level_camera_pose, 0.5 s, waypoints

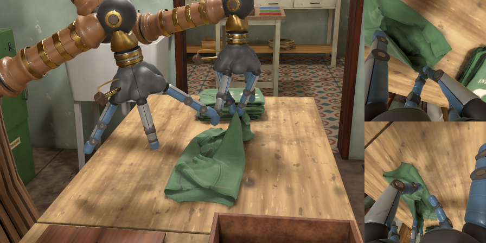R -81 386 976, 20 98 4, -16 -1 99, 33, tips 0 -27 179, 146 0 157, 0 26 179, -146 0 158. L 134 398 1208, -2 100 0, -86 -1 51, 0, tips 0 5 181, 127 0 172, -3 -10 184, -116 0 177. Camera 500, -1 34 94, 100 3 0
R480597494520598504484499599033t500500500i500500500m500500500r500500500 L534600552498600500414499551000t500500500i500500500m500500500r500500500

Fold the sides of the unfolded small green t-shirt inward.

Ri499500501r501500500 L537597552499600500412500547000t500469479i502500499m503548465r499500499
